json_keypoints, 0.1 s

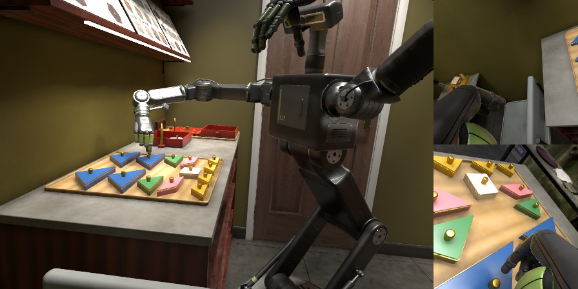R 543 -319 920, 0 0 -100, 1 100 0, 13, tips 15 27 124, 15 67 126, 6 43 74, -10 41 66, -21 39 59. L 343 254 1275, 0 0 -100, -100 0 0, 96, tips 15 12 123, 21 -106 124, 4 -106 125, -13 -107 122, -28 -104 102. Base. Camera 705 789 1196, -38 -90 -22, -93 38 4
{"right": {"points": [543.0, -319.2, 1040.2, 542.7, -335.8, 920.2, 542.9, -302.9, 920.1], "thumb": [15.0, 27.2, 124.0], "index": [14.9, 67.3, 125.5], "middle": [6.2, 43.1, 74.0], "ring": [-10.0, 40.5, 66.3], "little": [-21.5, 39.4, 59.2]}, "left": {"points": [343.2, 254.2, 1395.3, 285.0, 253.9, 1275.4, 401.0, 254.1, 1275.3], "thumb": [15.0, 12.0, 123.1], "index": [21.1, -105.7, 124.2], "middle": [4.0, -106.2, 125.3], "ring": [-12.6, -106.9, 121.5], "little": [-28.2, -104.4, 102.2]}, "base": [0.0, 0.0, 0.000]}

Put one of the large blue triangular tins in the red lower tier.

{"right": {"points": [543.1, -318.8, 1029.9, 542.9, -335.6, 910.0, 543.1, -302.5, 909.9], "thumb": [15.1, 27.6, 124.0], "index": [15.1, 66.7, 125.2], "middle": [5.7, 43.4, 73.8], "ring": [-10.0, 40.6, 66.4], "little": [-21.3, 39.3, 58.7]}, "left": {"points": [342.9, 254.1, 1395.4, 284.9, 253.9, 1275.4, 400.9, 254.0, 1275.4]}}
